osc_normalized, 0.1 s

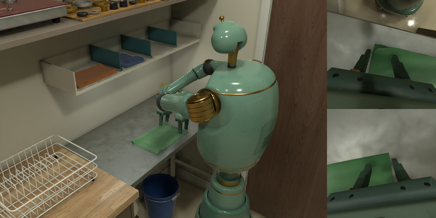R 525 -135 882, 10 3 -99, 0 -100 -3, 52. L 378 -134 880, 0 4 -100, 0 100 4, 52. Base. Camera -546 1239 1919, 54 -69 -48, -79 -61 -1

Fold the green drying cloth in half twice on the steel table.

[0.000, 0.000, -0.015, 0.000, 0.000, 0.000, 0.06, -0.003, 0.000, -0.014, 0.000, 0.000, 0.000, 0.06, 0.000, 0.000, 0.000]
